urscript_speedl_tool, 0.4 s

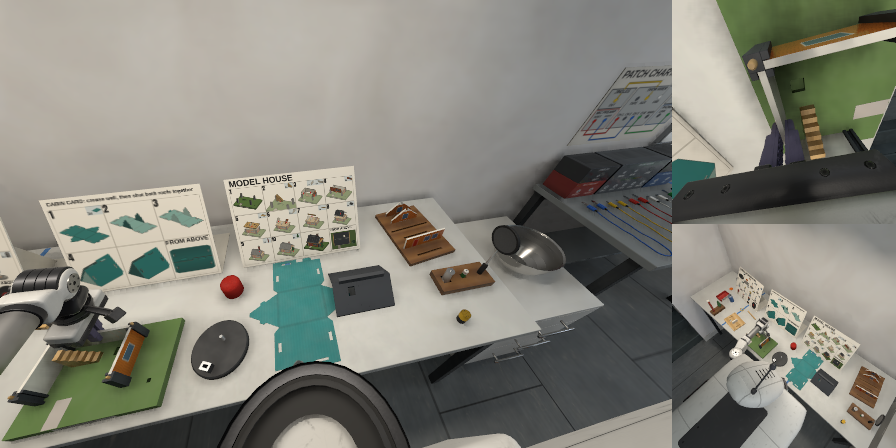R -597 588 207, -27 96 -5, 20 1 -98, 5. Base. Camera 655, 0 70 71, 100 0 0

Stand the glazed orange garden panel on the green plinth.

speedl(in_tool([-0.001, 0.000, 0.001, 0.00, 0.00, 0.00]), a=5)
rq_move(215)
set_base([0.000, 0.000, 0.000])
